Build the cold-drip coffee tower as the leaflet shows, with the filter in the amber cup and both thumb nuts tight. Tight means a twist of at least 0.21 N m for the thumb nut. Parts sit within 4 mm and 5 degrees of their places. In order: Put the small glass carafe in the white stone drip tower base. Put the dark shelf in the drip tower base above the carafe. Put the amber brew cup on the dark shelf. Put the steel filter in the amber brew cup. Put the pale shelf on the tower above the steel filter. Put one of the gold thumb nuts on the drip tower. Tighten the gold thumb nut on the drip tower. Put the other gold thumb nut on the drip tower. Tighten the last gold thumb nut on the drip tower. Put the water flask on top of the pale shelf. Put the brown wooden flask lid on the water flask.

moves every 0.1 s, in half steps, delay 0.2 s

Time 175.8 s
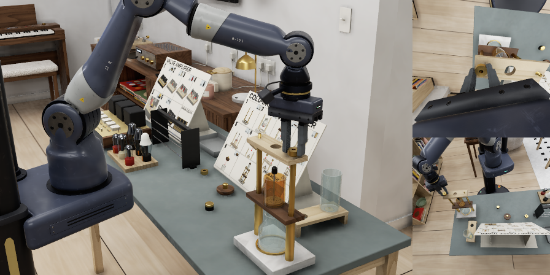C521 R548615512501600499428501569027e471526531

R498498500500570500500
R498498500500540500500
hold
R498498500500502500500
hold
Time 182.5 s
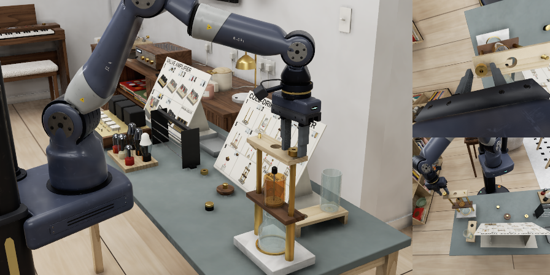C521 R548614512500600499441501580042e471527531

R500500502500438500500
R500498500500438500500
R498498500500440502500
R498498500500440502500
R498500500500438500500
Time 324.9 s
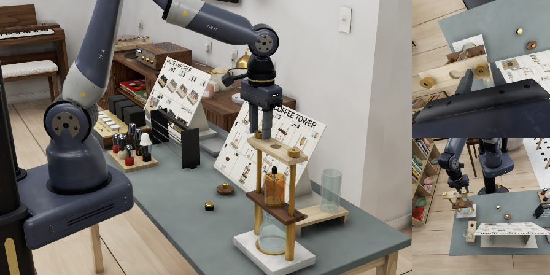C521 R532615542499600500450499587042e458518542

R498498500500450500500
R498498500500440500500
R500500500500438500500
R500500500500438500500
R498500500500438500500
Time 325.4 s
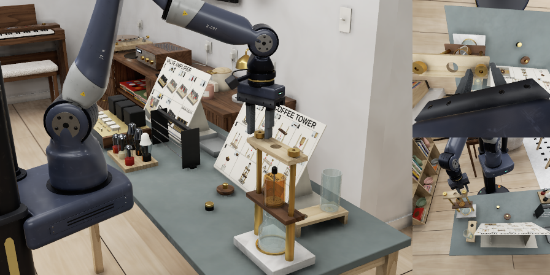C521 R532615542499600500422499563042e458518542

R498498498500438500500
R498498498500438502500
R500498500500438502500
R500500500500438500500
R498500500502438500500
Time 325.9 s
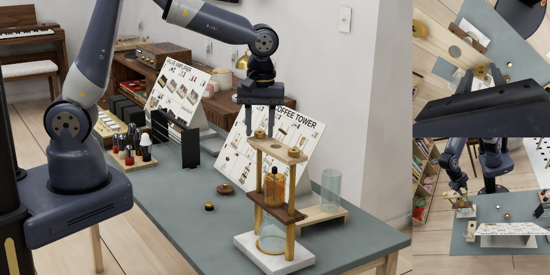C521 R532615542498600499400498509042e458518543

R498500500502440500500
R500500500500440500500
R500498500500438500500
R500498500500436500500
R498498500500438500500
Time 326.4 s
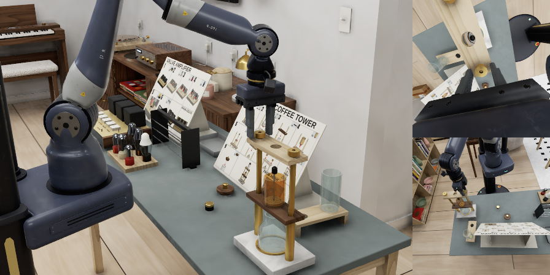C521 R533615542499600499411498454042e458518543

R498500500500438502500
R498500500500438502500
R500500498500438500500
R498498498500438500500
R498498498500438500500
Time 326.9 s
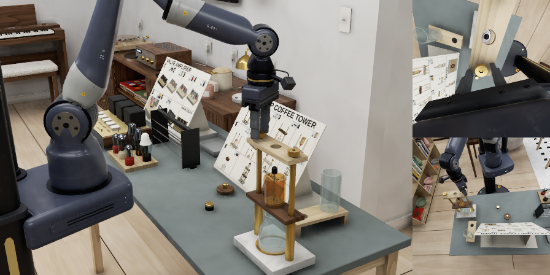C521 R533615542499600498452498412042e458518543

R500500500500438500500
R500500500500438500500
R498500500500438500500
R498498500500438500500
R500498500500438500500
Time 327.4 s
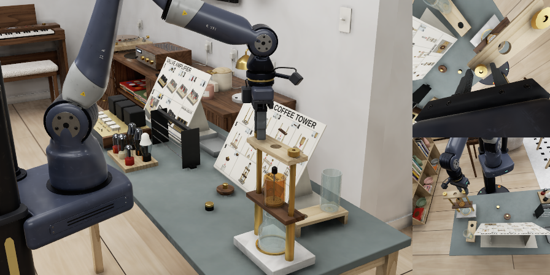C521 R533615542500600498508498400042e458518543

R500498500500446500500
R498500500500468500500
R498500500500488500500
hold
hold
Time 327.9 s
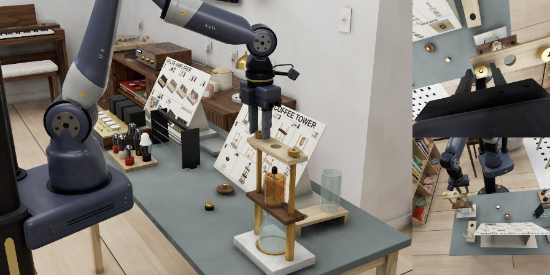C521 R533615542500600498550498413042e457517543

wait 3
R500498500500500500496
hold
R498500500500500500496
hold
R500500500500500500496
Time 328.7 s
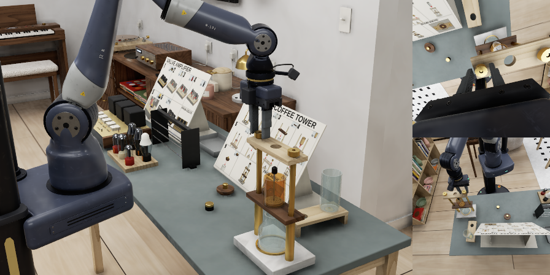C521 R533615542500600498550498413034e457517543

R500498500
R498498498500500500496
hold
R498500498500500500496
hold
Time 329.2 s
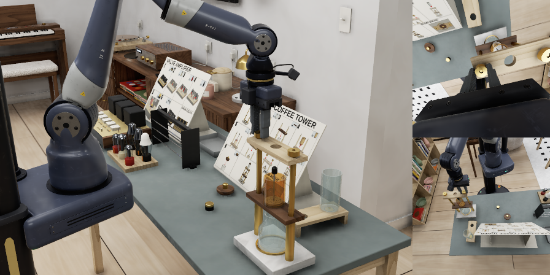C521 R533615542500600498550498413027e457518543

hold
hold
R498500500
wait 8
R500498500
hold
hold
hold
hold
hold
hold
hold
R500498500500508500500
R500498500500536500500
R498498498500566500500
R498498498500576498500
R498500498500556498506
R498500500498536500500
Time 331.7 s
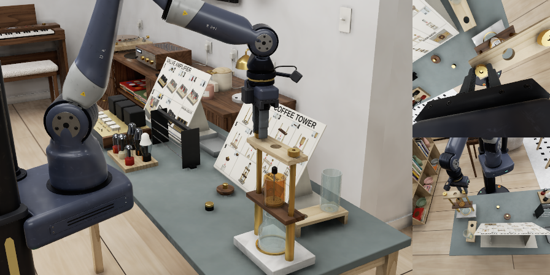C521 R533615542499600498520499402028e458518543

R498500500498530500500
R500500500500526500500
R498500500500526500500
R498500498500528500500
R498500500500528500500
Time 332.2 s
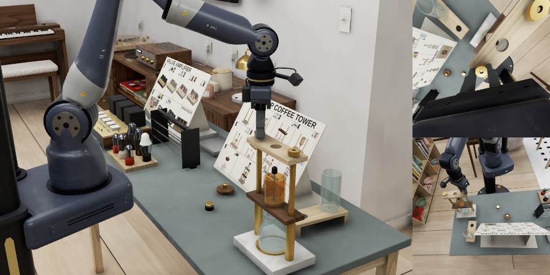C521 R533615542499600498487498401027e458518543

R500500500500528500500
R500500500500532500500
R498500498500550500500
R498500498498570498500
R498500498498580498500
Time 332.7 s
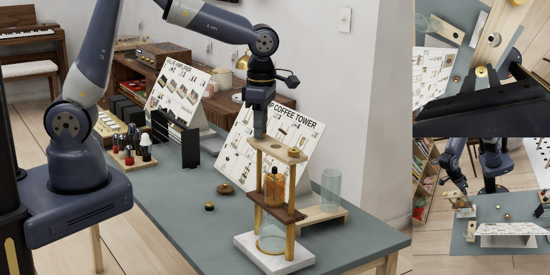C521 R533615542499600499459498409028e458518543

R498498500498580500500
R498498500500580500500
R500500500500484500500
hold
R500500500500476500500
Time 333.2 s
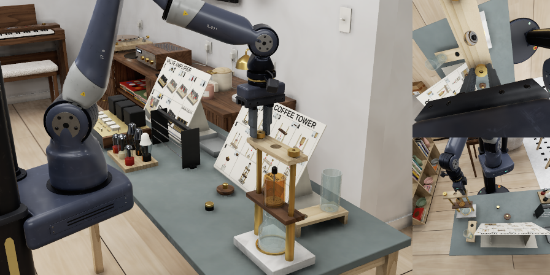C521 R533615542499600499412499452027e458518543

hold
hold
R500500500500500500514
hold
hold
hold
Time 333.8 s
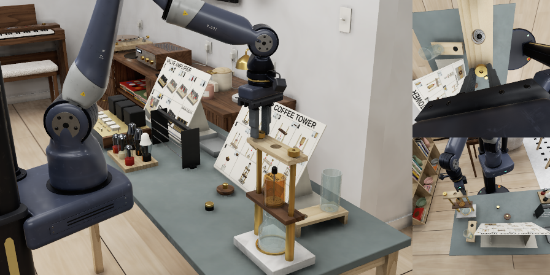C521 R533615542499600499424498435029e458518543

hold
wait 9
R498498500500494500500
R498498500500472500500
R498498500500450500500
R498500500500438500500
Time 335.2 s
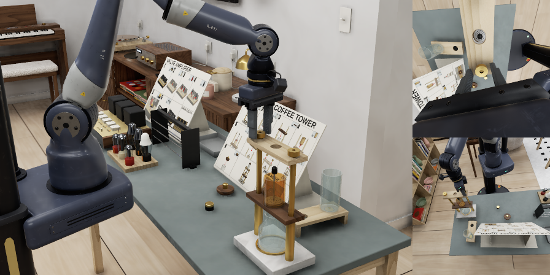C521 R533615542499600499427498432041e458518543

R498500498500436500500
R498500498500438500500
R498498500500446500500
R498498500500466500500
hold
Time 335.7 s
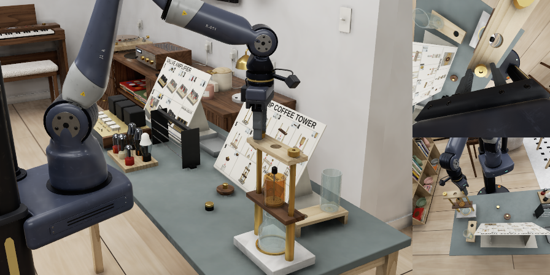C521 R533615542500600498475498403041e458518543

R500500500
hold
hold
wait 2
R500500500500500500492
hold
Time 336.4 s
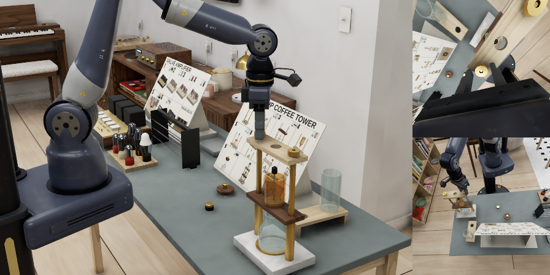C521 R533615542500600498484498401041e457518543

R498498500500500500492
hold
R498498500500500500492
hold
hold
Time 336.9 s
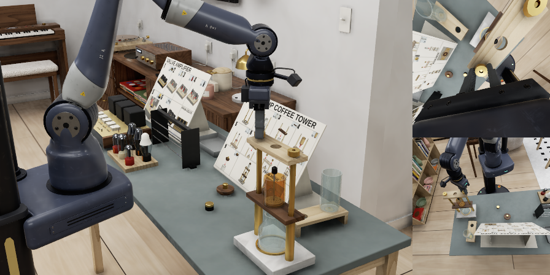C521 R533615542500600498484498401027e457518543

hold
R500500500500500500492
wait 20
R498500500500502500500
R498500500500510500500
R498500500500520500500
R498500500500522500500
R498500500500518500500
R500500500500512500500
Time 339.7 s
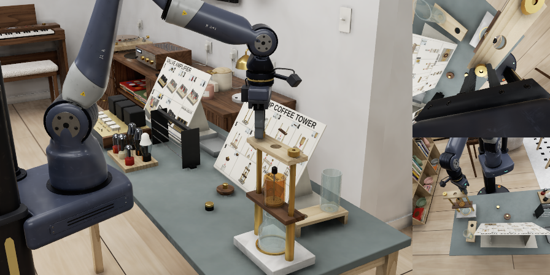C521 R533615542499600498478498402027e457518543

R500500498500510500500
R500500498500510500500
R500500498500510500500
R498500500500510500500
R498500500500510500500
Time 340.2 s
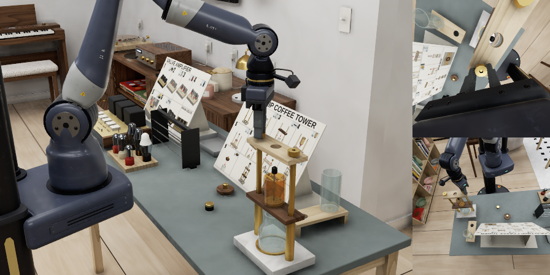C521 R533615542499600499468499405027e458518543

R498500500500510500500
R498500500498510500500
R500500500498508500500
R500500498500508500500
R500500498500508500500
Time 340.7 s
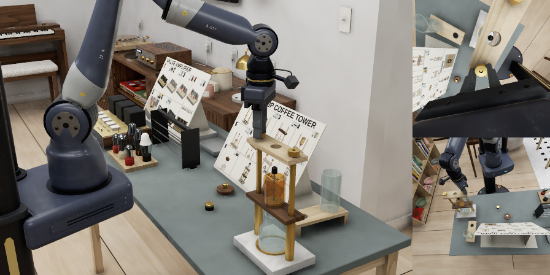C521 R533615542499600499461498408027e458518543

R498500498500510500500
R498500500500510500500
R498498500500508500500
R500498500498508500500
R500498498498508500500
